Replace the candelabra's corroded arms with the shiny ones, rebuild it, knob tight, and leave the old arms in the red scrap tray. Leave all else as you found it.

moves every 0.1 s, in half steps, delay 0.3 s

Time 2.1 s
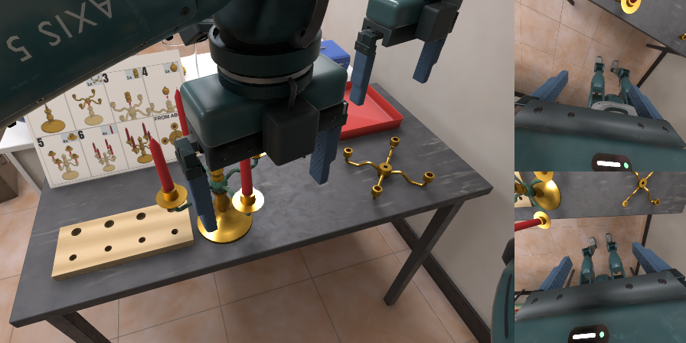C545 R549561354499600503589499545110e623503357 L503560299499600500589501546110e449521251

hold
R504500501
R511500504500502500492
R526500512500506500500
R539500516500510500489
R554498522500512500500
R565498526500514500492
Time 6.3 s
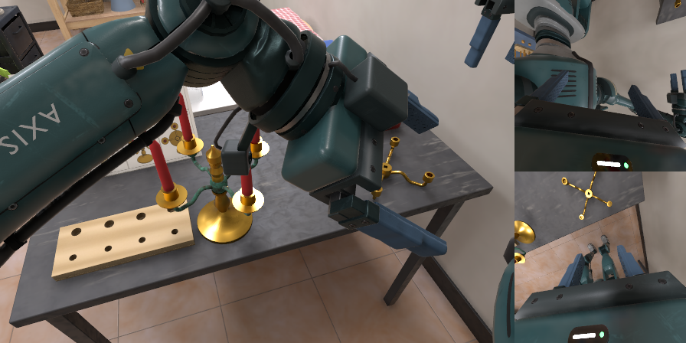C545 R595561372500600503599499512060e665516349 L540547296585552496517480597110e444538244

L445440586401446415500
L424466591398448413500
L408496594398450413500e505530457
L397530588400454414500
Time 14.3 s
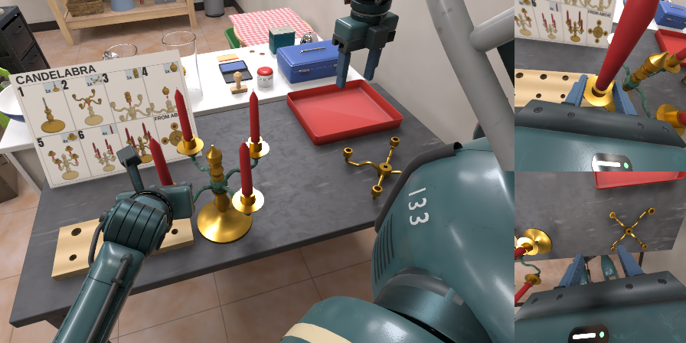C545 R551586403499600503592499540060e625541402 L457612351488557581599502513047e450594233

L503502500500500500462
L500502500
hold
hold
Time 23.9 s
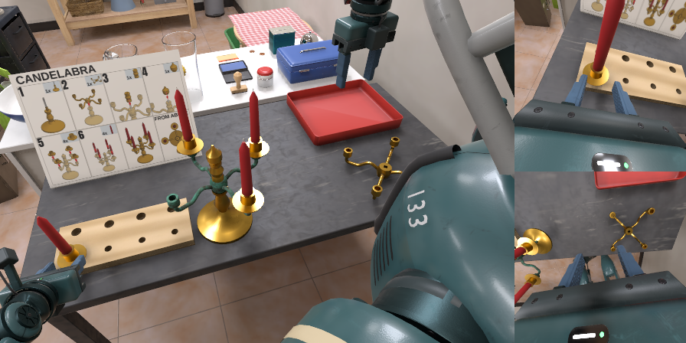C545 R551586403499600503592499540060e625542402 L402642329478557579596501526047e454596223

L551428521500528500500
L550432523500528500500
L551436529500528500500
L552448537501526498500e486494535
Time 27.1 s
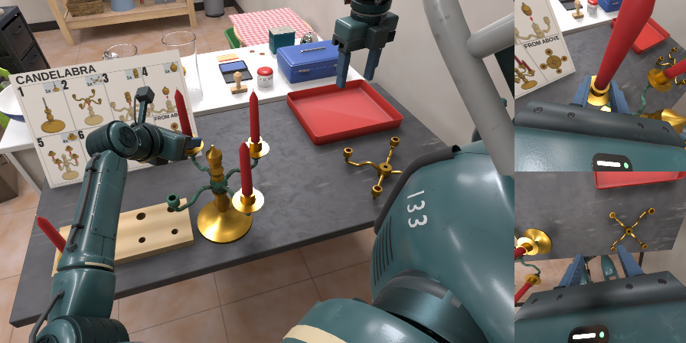C545 R551586403499600503592499540060e625542402 L461612387535557574590501456032e451597274

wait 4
L501498498
L503496500
L503492500
L503488500
L501484498
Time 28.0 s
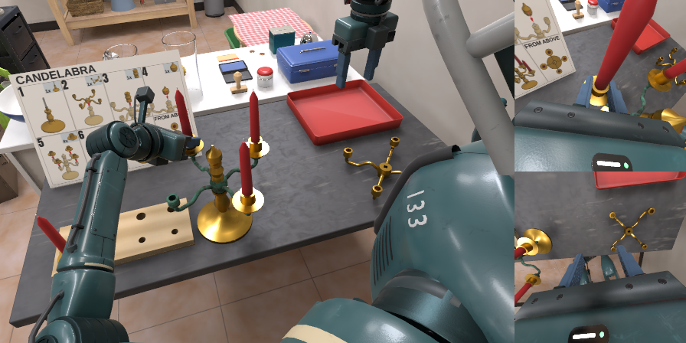C545 R551586403499600503592499540060e625542402 L461612387535557574590502456026e451597274

L500484500
L500484500
L500484500
L501486498
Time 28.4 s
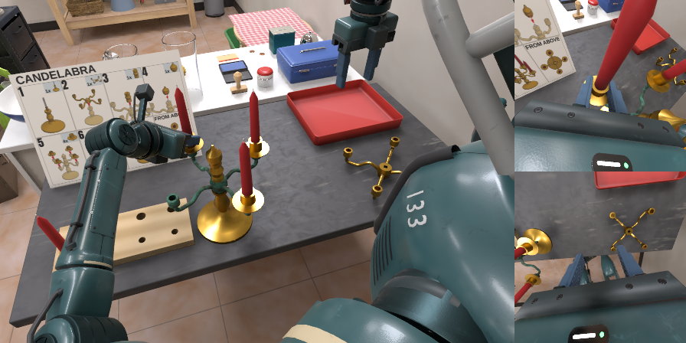C545 R551586403499600503592499540060e625542402 L461610387535557574590502456026e451596274

L500488500
L500488500
L500486500
L500488500e497488500
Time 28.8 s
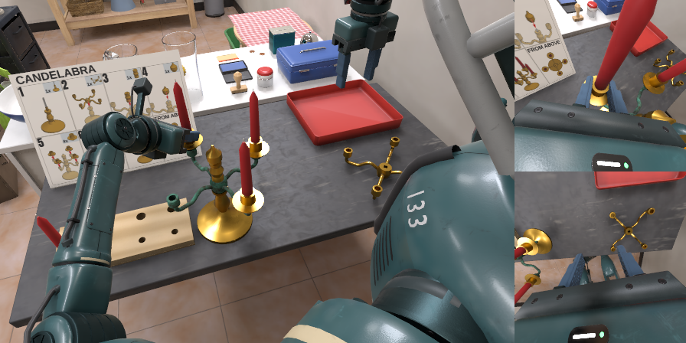C545 R551586403499600503592499540060e625542402 L462607387535557574590501456026e450595274

L500492500
L500496500
hold
hold
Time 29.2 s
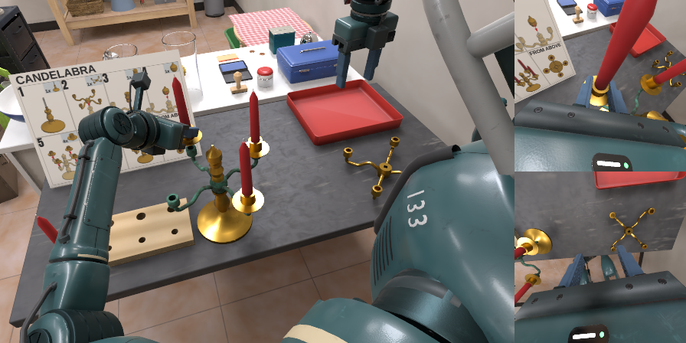C545 R551586403499600503592499540060e625541402 L462605387535557574590501456026e450593275

L496498495
L492498487
L485498476
L478496466
L470496457
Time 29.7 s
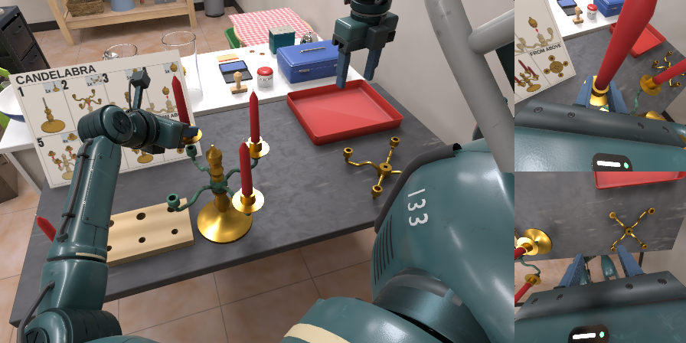C545 R551586403499600503592499540060e625541402 L461604387535557574590501456026e450593274

L465496451500502500500
L463496449
L463498449
L466506449
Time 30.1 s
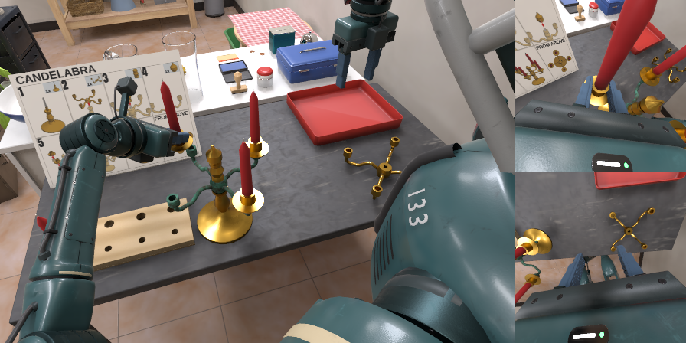C545 R551586403499600503592499540060e625541402 L457604380535557574590501456026e448593268

L469514451
L471528455e500504457
L472538461
L477548467
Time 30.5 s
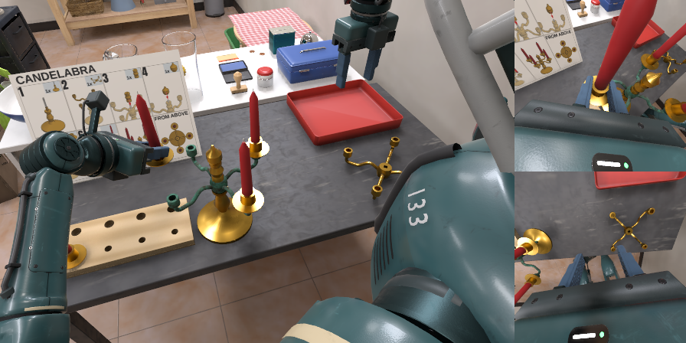C545 R551586403499600503592499540060e625541402 L449604369536557574590501456026e447593258

L484554475
L492558484
L499560492
L502562497
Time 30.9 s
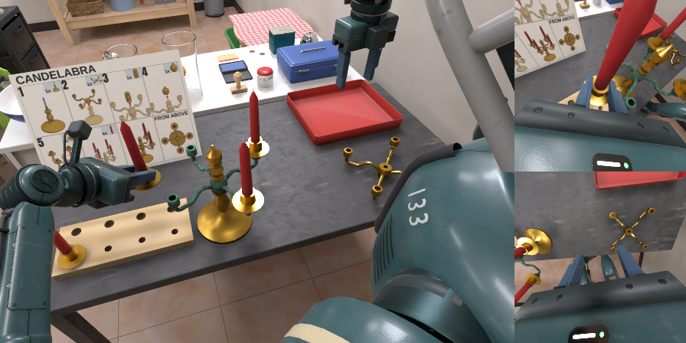C545 R551586403499600503592499540060e625541402 L443612360536557574589501455026e448596250

L503562500
L504562498
L506558499e507518498
L514548498
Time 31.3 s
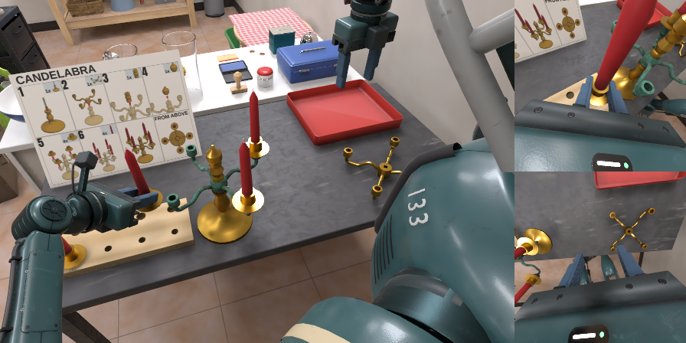C545 R551586403499600503592499540060e625541402 L442623357536557574589501455026e450601247

L518534496
L522524494
L525516494
L524510495
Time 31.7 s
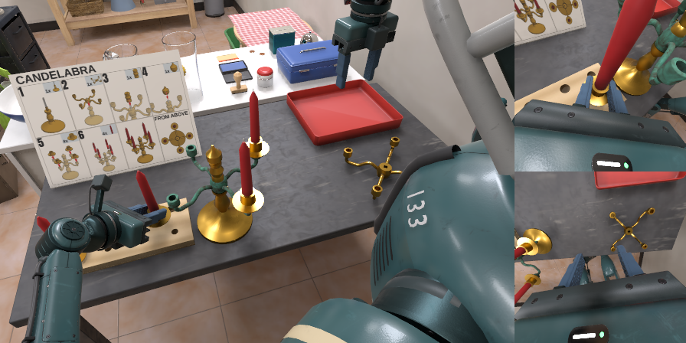C545 R551586403499600503592499540060e625542402 L444638357536557574590501455026e452606247

L518508496
L511504496
L508504496
hold
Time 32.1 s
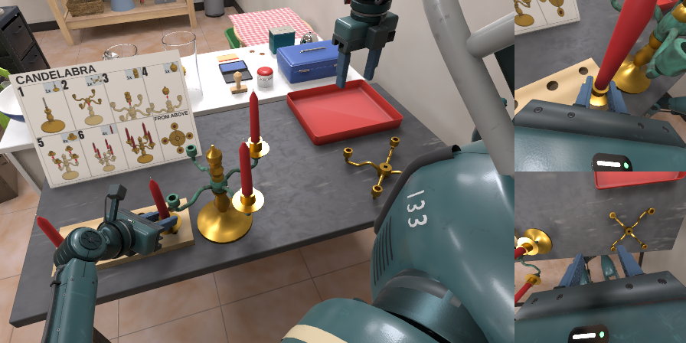C545 R551586403499600503592499540060e625542402 L449642356536557574590501455026e453607245

hold
hold
hold
L500500500
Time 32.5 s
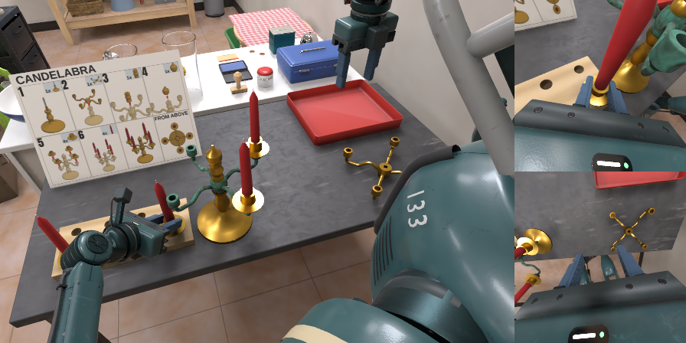C545 R551586403499600503592499540060e625542402 L451643356536557574590501455026e454608243

L500502500
L500504500
L499506502
L499508502
L500508500
L500508500
L500508500
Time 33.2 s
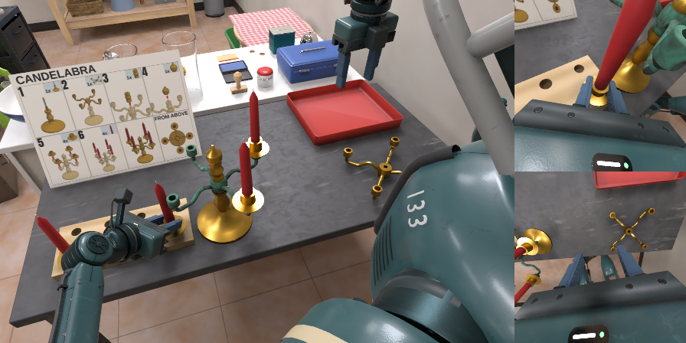C545 R551586403499600503592499540060e625542402 L451644356536557574590501455026e454608244

L500510500
L500510500
L500510500
L500508500
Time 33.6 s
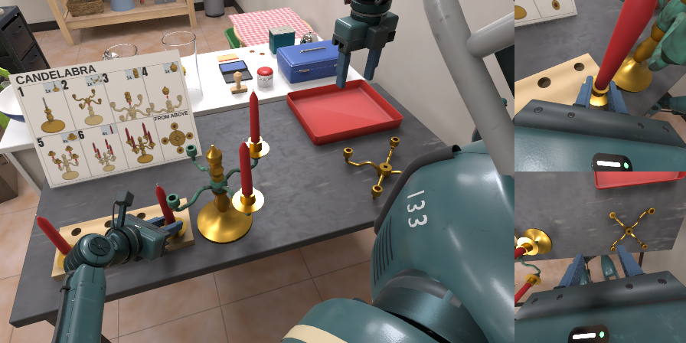C545 R551586403499600503592499540060e625542402 L450646356536557574589501455026e454609244

L500506500
L500508500
L500500500
hold
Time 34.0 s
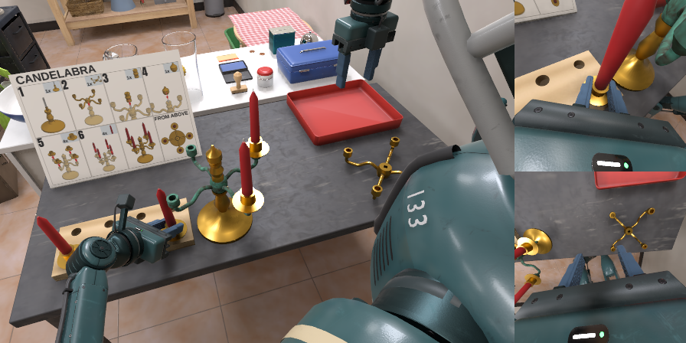C545 R551586403499600503592499540060e625542402 L450648356536557574590501455026e455610244

hold
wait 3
L500500500500500500520
hold
hold
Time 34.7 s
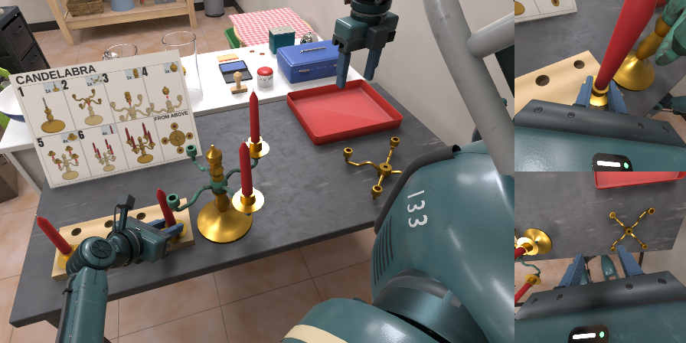C545 R551586403499600503592499540060e625542402 L450648356536557574590501455026e455610244

hold
hold
hold
hold
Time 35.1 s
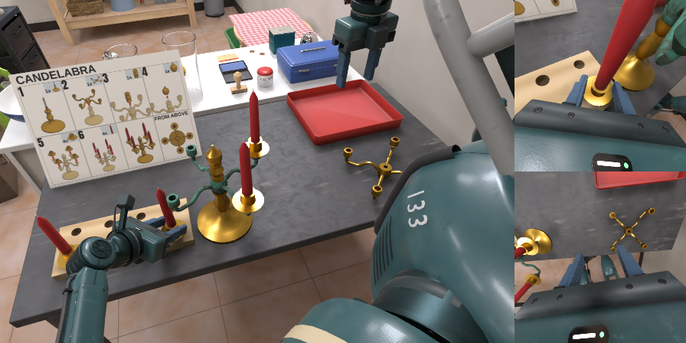C545 R551586403499600503592499540060e625542402 L450648356536557574590501455046e455610244

hold
L499500494
L494498488
L488496476
L484494465
L481492456
L485490451
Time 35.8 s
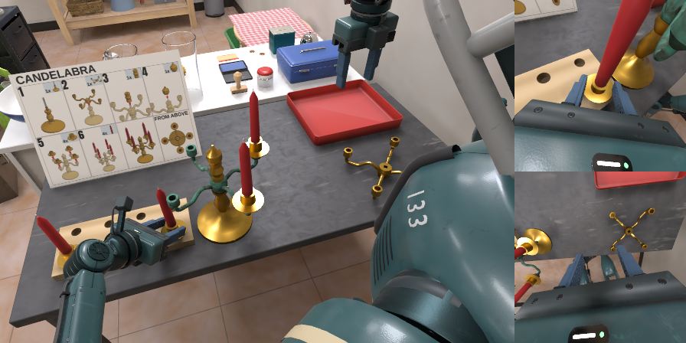C545 R551586403499600503592499540060e625542402 L450648354536557574590501456046e455610243

L502478444500496500500
L522468441500492500500
L541460443500490500500
L553456450500490500500
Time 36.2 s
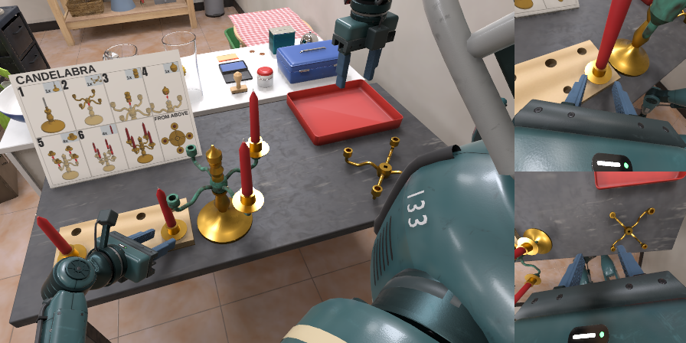C545 R551586403499600503592499540060e625542402 L446646344535557574590501456046e455607235

L560454460500490500500
L565450471500490500500
L568448484501492498500
L569450495501494498500
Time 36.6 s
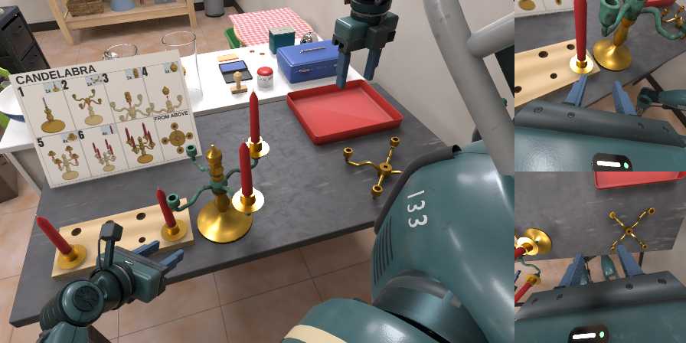C545 R551586403499600503592499540060e625542402 L454638333530557576593502462046e457598219

L570450503500494500500
L572450507500494500500
L571448509501494498500
L569448512500494497500
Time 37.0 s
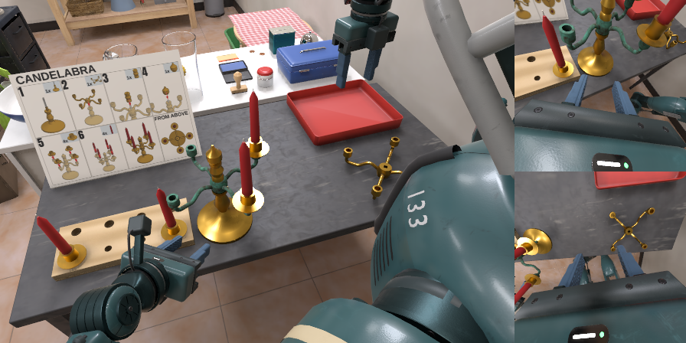C545 R551586403499600503592499540060e625542402 L471625329524557578595502469046e458588211

L560458523498494499500e484534548
L547472533500496500500
L533486535
L521496536
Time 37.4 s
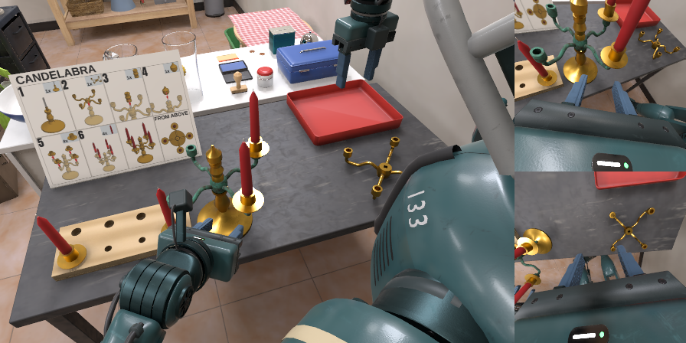C545 R551586403499600503592499540060e625542402 L486614331520557579597502474046e456590214

L512500537
L511502536
L509504534500498500500
L507504530
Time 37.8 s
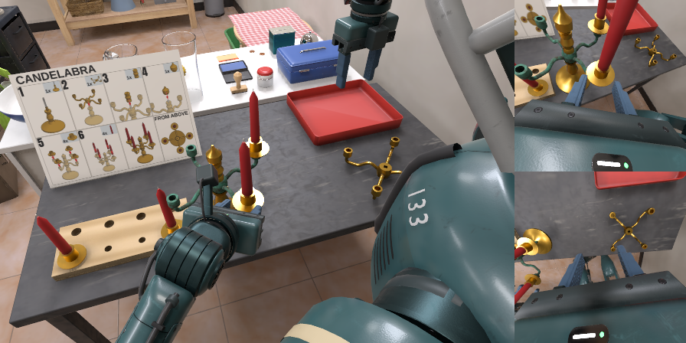C545 R551586403499600503592499540060e625541402 L493611339519557580597502475046e453599228

L504502521500500500500
L503500510
L502500504
hold
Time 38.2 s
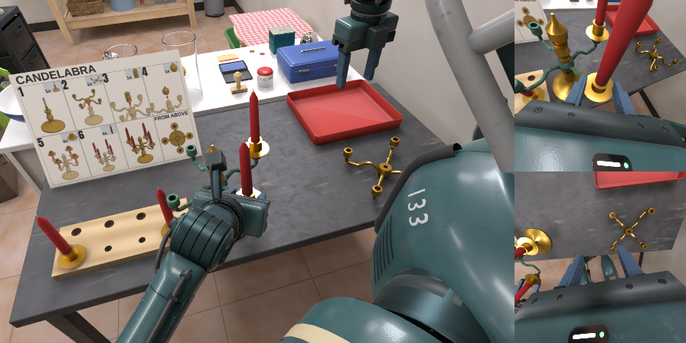C545 R551586403499600503592499540060e625541402 L495612346519557580597502476046e453605238

hold
hold
L500500500500500500491
hold
hold
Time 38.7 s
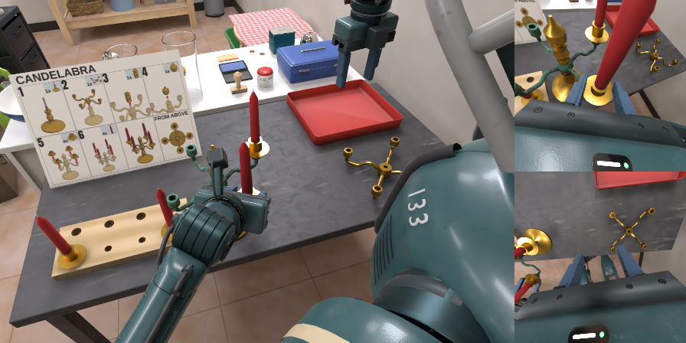C545 R551586403499600503592499540060e625541402 L495612347519557580597502476046e453605240

hold
L500500500500500500463
hold
hold
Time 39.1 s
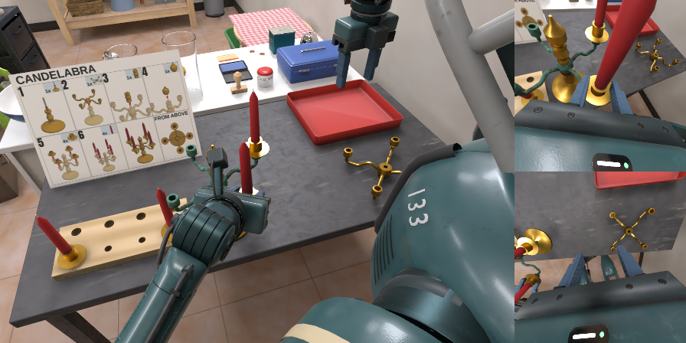C545 R551586403499600503592499540060e625541402 L495612347519557580597502476037e453605240

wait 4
L500498500
L500496500
L500492500
L500490500
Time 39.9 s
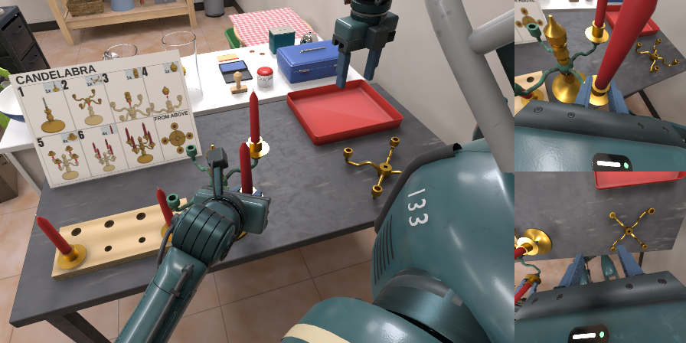C545 R551586403499600503592499540060e625541402 L495612347519557580597502476028e453605240

L500488500
L500488500
L500488500
L500486500
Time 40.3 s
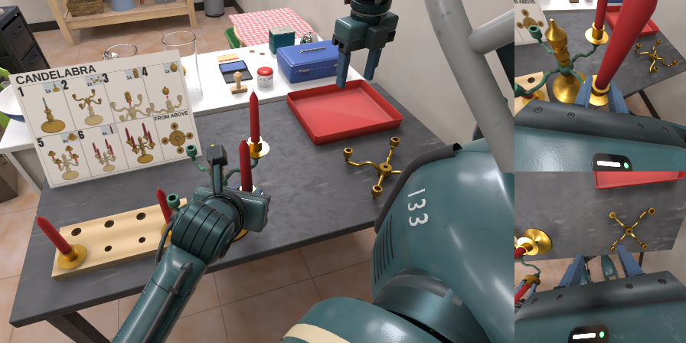C545 R551586403499600503592499540060e625541402 L495611347519557580597502476028e453605240

L500486500
L500490500
L500494500
L500494500
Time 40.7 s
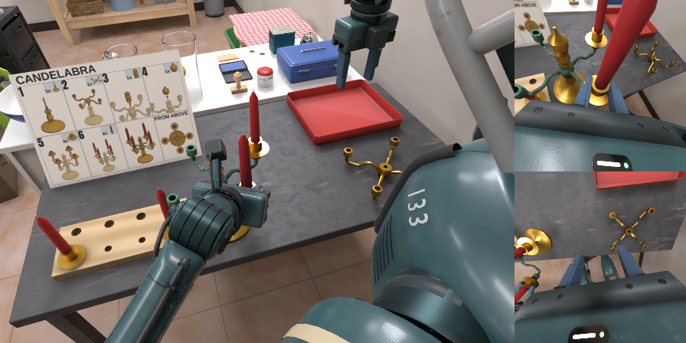C545 R551586403499600503592499540060e625541402 L495608347519557580597502476028e452604241

hold
hold
L495496496
L488490493500498500500
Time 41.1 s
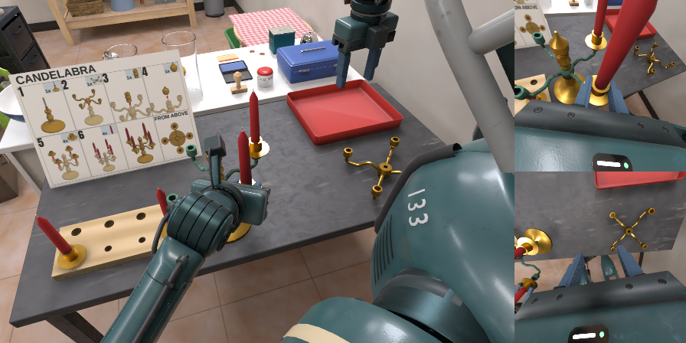C545 R551586403499600503592499540060e625541402 L495607347519557580597502476028e452603242

L476484489500496500500
L464480485500494500500
L444482481501490498500
L429488478501488498500
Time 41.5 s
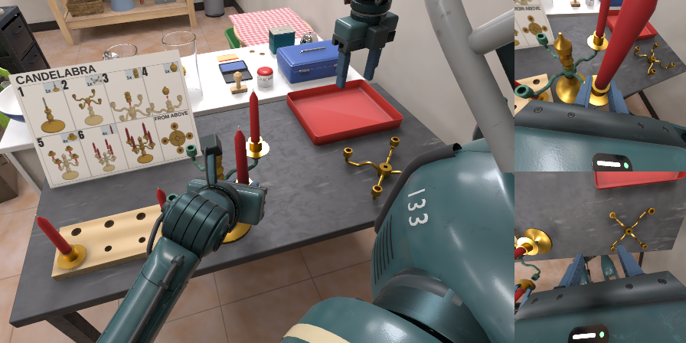C545 R551586403499600503592499540060e625541402 L493605346518557580597502477028e451602241

L420496480500486500500
L419502481500484500500
L417504480500482500500
L416504479502482501500
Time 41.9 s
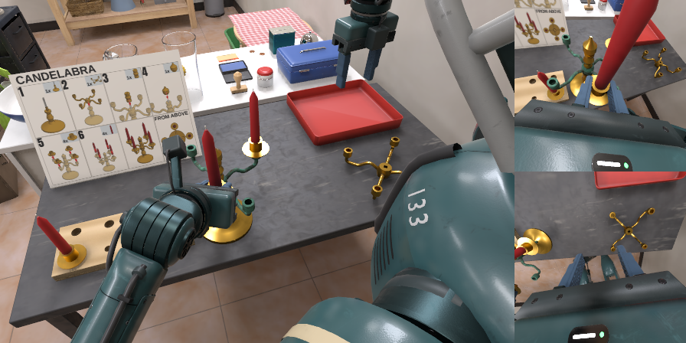C545 R551586403499600503592499540060e625541402 L480602342513557581599501484028e451596231

L414506480500482500500
L415506483500482500500
L417514487499482502500
L418520493499482502500
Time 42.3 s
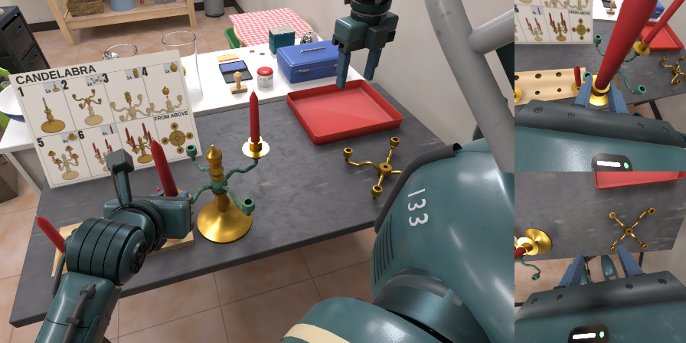C545 R551586403499600503592499540060e625541402 L461603338502557582600501497028e453590221

L422530501500484500500
L427538510500488500500
L432544516500488500500
L437548520502488501500
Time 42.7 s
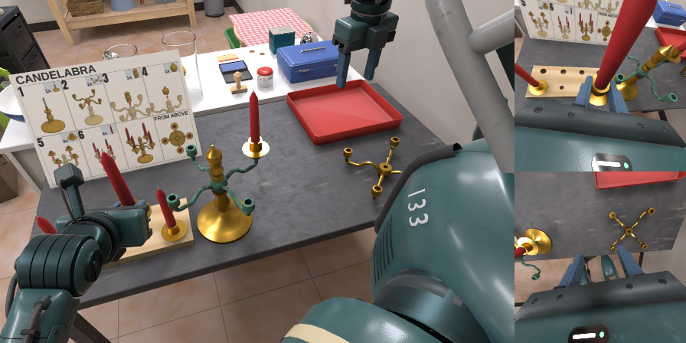C545 R551586403499600503592499540060e625541402 L445606335492557581600502509028e454588217

L440552523502490501500
L442554524500490500500
L445556523500488500500
L449554521500488500500
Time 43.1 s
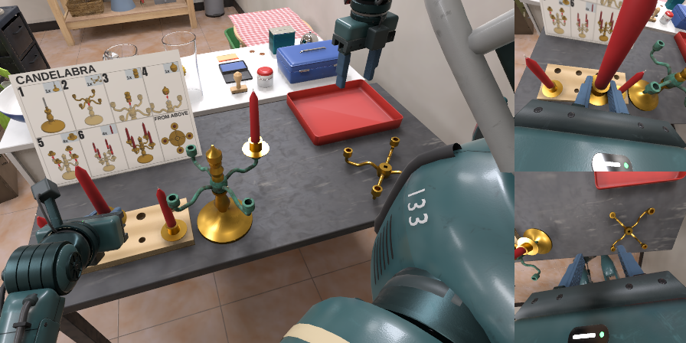C545 R551586403499600503592499540060e625541402 L428617339484557581598501519028e454593221

L464552515500492500500
L477546510e500514517
L489542504
L494538501
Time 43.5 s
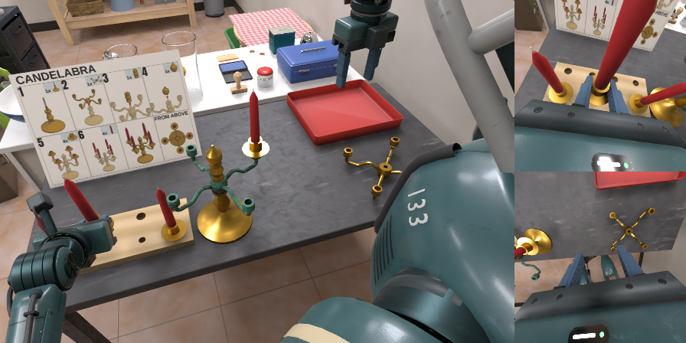C545 R551586403499600503592499540060e625541402 L416629344478557579596501526028e454601229

L497536500
L500532500
L500522500
L500512500
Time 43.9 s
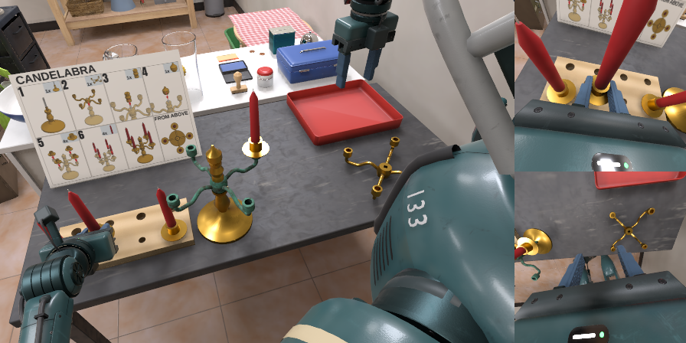C545 R551586403499600503592499540060e625542402 L413639345477557579596501527028e454604232

L500504500
hold
hold
hold
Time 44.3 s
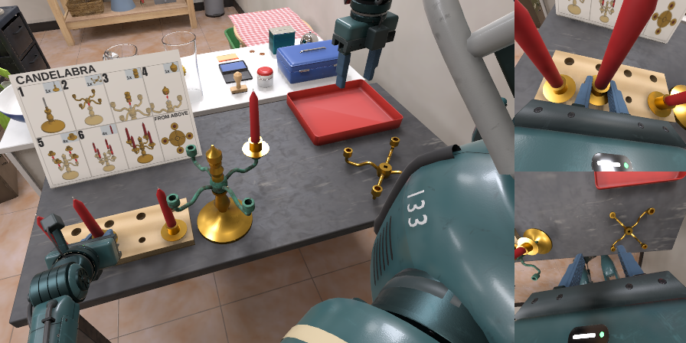C545 R551586403499600503592499540060e625542402 L413643345477557579596501527028e455606232

L500500500
L500502500
L501504498
L501506498
L501506498
L500508500
L500510500
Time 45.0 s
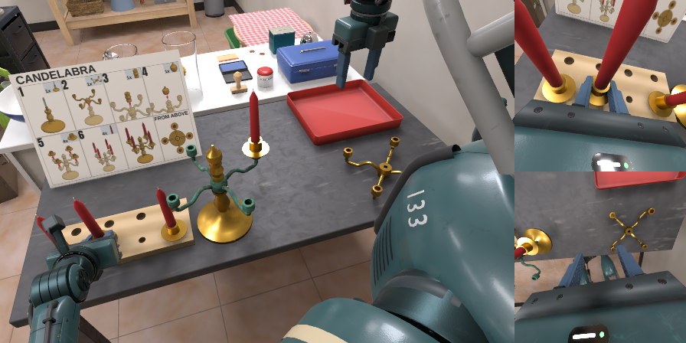C545 R551586403499600503592499540060e625542402 L413644345477557579596501527028e455606232

L500510497
L500498500
L499492502
hold
